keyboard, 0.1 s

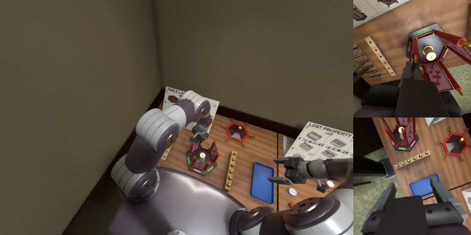R 458 685 183, -33 91 24, 57 0 82, 92. L 130 830 406, -7 100 -5, 61 0 -79, 9. Base. Camera 1817, 0 81 58, 100 0 0

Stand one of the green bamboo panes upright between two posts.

L> a1 r2 x1
